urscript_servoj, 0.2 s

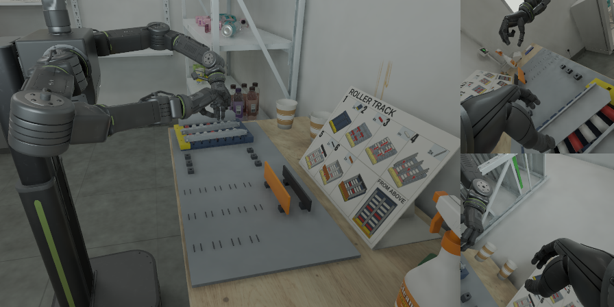R joints 99 93 -118 141 -28 -30 106, 469 -241 225, 71 26 -66, 61 23 76, 26, tips 13 20 104, 20 59 105, 5 59 105, -8 34 55, -18 33 50. L joints 95 27 -107 85 126 -44 -48, 523 -7 120, -1 -6 -100, -1 100 -6, 59, tips 13 -4 105, 20 -75 106, 5 -75 105, -9 -34 56, -18 -33 50. Torso joints 787. Base. Camera 252 -1100 541, 25 85 -46, 96 -28 0
servoj([1.7196, 1.6192, -2.0560, 2.4602, -0.4896, -0.5289, 1.8570]) # right
rq_move(172) # right
set_thumb([0.013, 0.020, 0.104]) # right
set_index([0.020, 0.059, 0.105]) # right
set_middle([0.005, 0.059, 0.105]) # right
set_ring([-0.008, 0.034, 0.055]) # right
set_little([-0.018, 0.033, 0.050]) # right
servoj([1.6559, 0.4655, -1.8744, 1.4874, 2.2035, -0.7655, -0.8447]) # left
rq_move(69) # left
set_thumb([0.013, -0.004, 0.105]) # left
set_index([0.020, -0.075, 0.106]) # left
set_middle([0.005, -0.075, 0.105]) # left
set_ring([-0.009, -0.034, 0.056]) # left
set_little([-0.018, -0.033, 0.050]) # left
set_torso([0.787])
set_base([0.000, 0.000, 0.0000])

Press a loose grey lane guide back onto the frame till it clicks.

servoj([1.7148, 1.6250, -2.0683, 2.4643, -0.5704, -0.5212, 1.9235]) # right
rq_move(170) # right
set_thumb([0.013, 0.019, 0.105]) # right
set_index([0.020, 0.058, 0.105]) # right
set_middle([0.005, 0.059, 0.106]) # right
set_little([-0.018, 0.033, 0.049]) # right
servoj([1.6058, 0.4536, -1.8797, 1.4690, 2.1760, -0.7290, -0.8636]) # left
set_thumb([0.013, -0.003, 0.104]) # left
set_index([0.020, -0.075, 0.105]) # left
set_middle([0.005, -0.076, 0.105]) # left
set_base([0.000, 0.000, -0.0001])
